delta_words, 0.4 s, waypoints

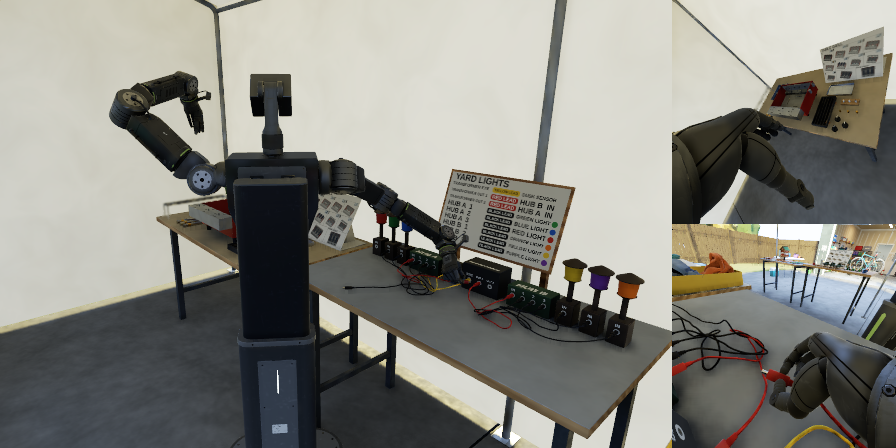R 469 674 1531, 51 82 -27, -46 0 -89, 3, tips 15 26 91, 16 47 92, 6 37 55, -9 35 49, -18 34 45. L -529 143 1767, 0 100 0, 8 0 -100, 81, tips 13 10 103, 18 -89 104, 3 -90 105, -11 -90 102, -24 -88 86. Base. Camera 1570, 0 28 96, 100 0 0

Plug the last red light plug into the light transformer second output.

R right 5 near 8 close 3t500505498i501495497m500500500r500500500l500500500 L right 0 tipaway 0 B500500500
